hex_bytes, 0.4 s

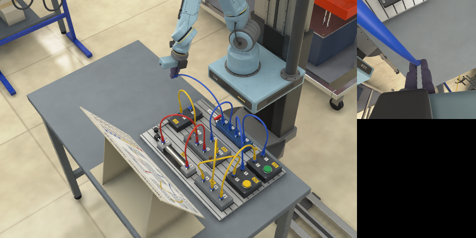R -81 1258 1386, -24 97 -10, -84 -25 -47, 8. Base. Camera 1398, -4 74 67, 100 5 0

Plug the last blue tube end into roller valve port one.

9138487F186DAB38D1FFF800800800
